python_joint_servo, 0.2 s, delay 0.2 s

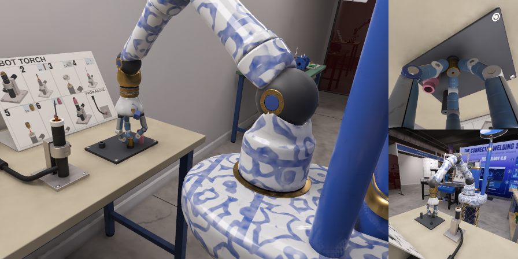R joints 18 46 3 93 -3 40 -37, 550 -138 44, 1 0 -100, 92 40 1, 19, tips 0 -18 147, 15 9 147, -15 8 147. Torso joints 531. Camera -16 543 450, 40 -83 -38, -88 -46 7
arm.servo_j([0.307, 0.810, 0.045, 1.624, -0.052, 0.700, -0.648])
arm.gripper.move(0.019)
arm.move_thumb(0.000, -0.018, 0.147)
arm.move_index(0.015, 0.009, 0.147)
arm.move_middle(-0.015, 0.008, 0.147)
torso.move(0.531)

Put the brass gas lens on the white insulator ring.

arm.servo_j([0.307, 0.801, 0.045, 1.625, -0.052, 0.708, -0.649])
arm.gripper.move(0.001)
arm.move_thumb(0.000, -0.009, 0.143)
arm.move_index(0.004, 0.003, 0.141)
arm.move_middle(-0.004, 0.002, 0.141)
